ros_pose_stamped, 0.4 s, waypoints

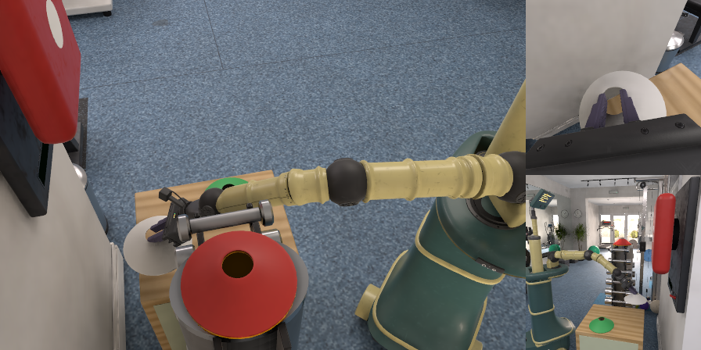R 515 -711 825, 37 -67 -65, -88 -48 0, 24. Camera 921 -114 1840, -55 -35 -76, -54 84 0
pose: {position: {x: 0.5145, y: -0.7107, z: 0.8253}, orientation: {x: 0.780, y: -0.465, z: 0.362, w: 0.213}}
gripper: {position: 0.0241}

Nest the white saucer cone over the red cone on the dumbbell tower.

pose: {position: {x: 0.5151, y: -0.7103, z: 0.8252}, orientation: {x: 0.780, y: -0.465, z: 0.362, w: 0.213}}
gripper: {position: 0.0303}
